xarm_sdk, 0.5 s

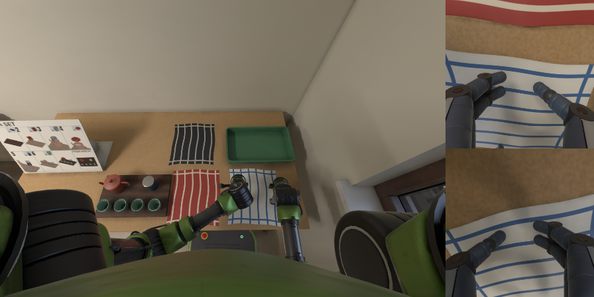R 320 -248 791, 0 -5 -100, -98 19 -1, 38, tips 0 -28 145, 12 27 146, -12 27 146. L 326 -60 802, 0 0 -100, 100 -1 0, 37, tips 0 28 145, 12 -27 147, -12 -27 146. Base. Camera 96 1 1655, 48 1 -87, 2 -100 0
right.set_servo_cartesian([319.7, -248.5, 791.5, -179.7, -2.6, -100.8])
right.set_gripper_position(256)
right.move_thumb(0.0, -28.3, 145.2)
right.move_index(11.5, 26.8, 146.2)
right.move_middle(-11.5, 26.7, 146.2)
left.set_servo_cartesian([325.9, -60.1, 801.6, 179.9, -0.1, 89.1])
left.set_gripper_position(252)
left.move_thumb(0.0, 27.7, 145.1)
left.move_index(11.5, -26.7, 146.7)
left.move_middle(-11.5, -27.0, 146.5)
base.move(0.0, 0.0, 0.0)

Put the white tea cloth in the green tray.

right.set_servo_cartesian([320.1, -248.4, 778.6, -179.4, -2.6, -100.5])
right.move_thumb(0.0, -28.7, 145.1)
right.move_index(11.5, 26.4, 146.3)
right.move_middle(-11.5, 27.2, 146.1)
left.set_servo_cartesian([326.0, -60.6, 778.8, 180.0, 0.3, 89.2])
left.set_gripper_position(255)
left.move_thumb(0.0, 28.2, 145.1)
left.move_index(11.5, -26.0, 146.5)
left.move_middle(-11.5, -27.7, 146.5)
